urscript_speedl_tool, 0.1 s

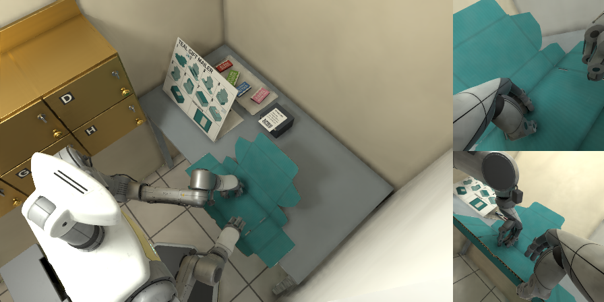R -4 1279 324, 19 88 43, 49 -47 74, 56, tips 12 12 134, 25 83 136, 6 84 135, -11 84 131. L -2 1328 482, 4 100 -7, -93 1 -36, 21, tips 16 -33 133, 25 -69 135, 6 -73 134, -11 -72 131. Base. Camera 2146, -2 89 46, 100 2 0

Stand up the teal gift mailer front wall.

speedl(in_tool([-0.058, 0.132, 0.064, 0.07, -0.18, 0.19]), a=5) # right
rq_move(157) # right
set_thumb([0.000, 0.013, -0.010]) # right
set_index([0.000, 0.000, 0.000]) # right
set_middle([0.000, 0.000, 0.000]) # right
set_ring([0.000, 0.000, 0.000]) # right
speedl(in_tool([0.003, -0.005, 0.002, 0.00, 0.00, 0.00]), a=5) # left
rq_move(236) # left
set_thumb([-0.008, 0.011, 0.010]) # left
set_index([0.000, 0.000, 0.000]) # left
set_middle([0.000, 0.000, 0.000]) # left
set_ring([0.000, 0.000, 0.000]) # left
set_base([0.000, 0.000, 0.00])
